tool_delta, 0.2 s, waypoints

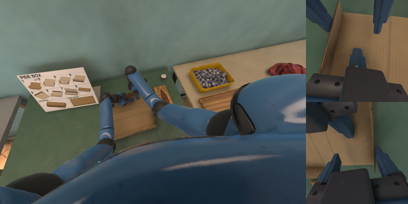R -135 705 457, 4 99 -15, -31 16 94, 80. L -178 749 425, 63 71 31, 30 14 -94, 0. Base. Camera 769, 0 88 48, 100 0 0

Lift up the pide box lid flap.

R499498505501499500499 L490502511499498499500 B500500500
